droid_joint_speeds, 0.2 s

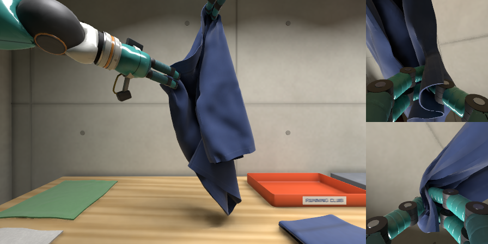R joints 121 63 -67 92 -112 57 91, 604 -92 644, 92 32 -25, -39 54 -74, 0, tips 0 -8 146, 12 8 148, -12 5 147. L joints 86 66 -63 115 32 -26 -40, 569 29 426, 71 -69 -12, 69 66 29, 0, tips 0 7 146, 12 -4 148, -12 -5 147. Torso joints 486. Base. Head 0 0. Camera 199 0 315, 100 0 0, 0 -100 0

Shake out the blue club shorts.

[-0.17, 0.15, 0.05, -0.02, 0.32, -0.34, -0.75, 1.00, 0.000, 0.000, 0.000, 0.000, 0.000, 0.000, 0.000, 0.000, 0.000, 0.73, 0.26, -0.71, -0.21, 0.65, 0.39, -0.75, 1.00, 0.000, 0.000, 0.000, 0.000, 0.000, 0.000, 0.000, 0.000, 0.000, 0.000, 0.000, 0.000, 0.00, 0.00, 0.00]
